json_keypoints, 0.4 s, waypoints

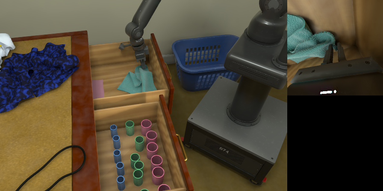R 546 245 27, -15 -13 -98, 63 -78 1, 16. Camera -87 1171 977, 39 -57 -73, -83 -56 0
{"arm": {"points": [563.5, 261.2, 144.7, 534.3, 259.3, 26.9, 556.7, 231.6, 27.2]}}

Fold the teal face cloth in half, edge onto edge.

{"arm": {"points": [563.6, 260.9, 150.0, 530.5, 264.6, 32.1, 561.8, 226.1, 32.5]}}
